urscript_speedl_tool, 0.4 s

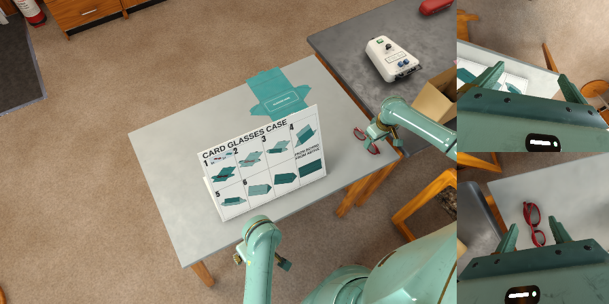R 480 1156 650, 0 100 0, -89 0 -46, 63. L 20 1008 226, -5 100 7, -83 0 -55, 110. Base. Camera 1201, -5 88 47, 100 6 0

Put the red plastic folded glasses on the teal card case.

speedl(in_tool([-0.001, -0.003, 0.047, 0.00, 0.01, -0.03]), a=5) # right
rq_move(113) # right
speedl(in_tool([0.000, 0.000, 0.000, 0.00, 0.00, 0.00]), a=5) # left
rq_move(0) # left
set_base([0.000, 0.000, 0.000])
